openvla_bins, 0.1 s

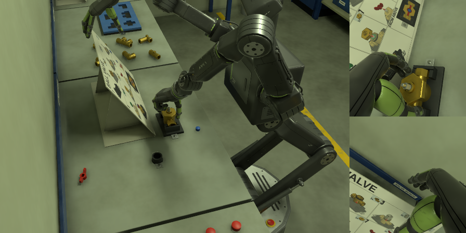R -250 -301 1252, 1 75 66, -96 19 -20, 96, tips 15 -12 123, 21 106 124, 4 106 125, -13 107 122, -28 104 102. L -23 -18 1333, 1 75 66, 82 37 -44, 66, tips 15 -6 124, 24 -87 126, 6 -87 125, -10 -40 66, -21 -39 60. Base. Camera 928, -1 -75 -66

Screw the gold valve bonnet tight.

128 128 128 128 128 128 255 128 128 128 128 128 128 128 128 128 128 128 128 128 128 128 128 128 128 128 133 133 145 128 120 128 128 135 128 128 134 128 128 128 128 128 128 128 128 128 128
